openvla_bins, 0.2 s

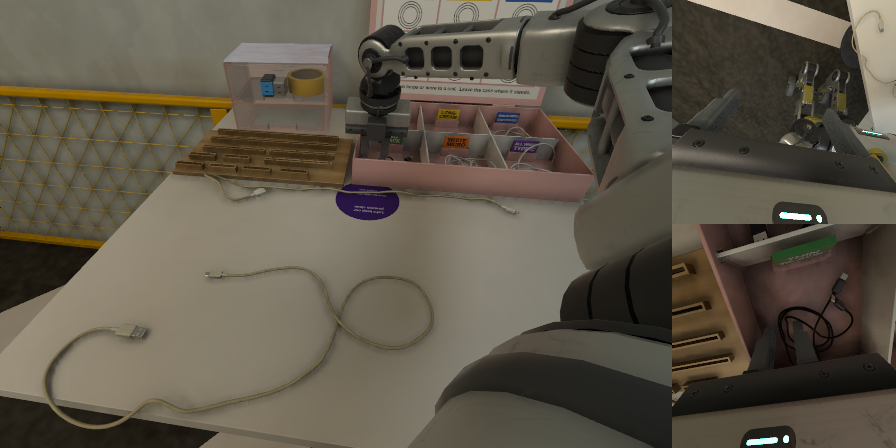R 76 -133 652, 2 61 79, 99 9 -10, 24. L -377 62 -141, 0 74 67, 77 -43 48, 110. Base. Head -40 42. Camera 364, 0 -74 -67

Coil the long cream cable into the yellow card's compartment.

128 128 127 128 128 128 55 128 128 128 128 128 128 255 128 128 128 128 128
